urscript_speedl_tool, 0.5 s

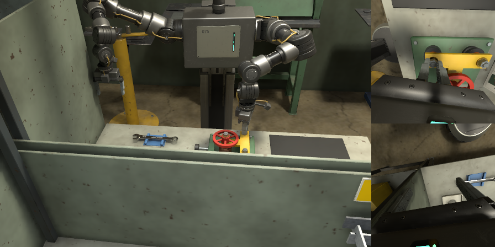R -399 816 1361, 0 100 0, 100 0 -7, 110. L 226 905 1140, 0 100 0, -34 -1 -94, 18. Camera 1019, -2 60 80, 100 4 0

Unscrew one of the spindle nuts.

speedl(in_tool([0.000, 0.000, 0.000, 0.00, 0.00, 0.00]), a=5) # right
rq_move(0) # right
speedl(in_tool([0.000, 0.001, 0.001, 0.00, 0.00, -2.15]), a=5) # left
rq_move(255) # left
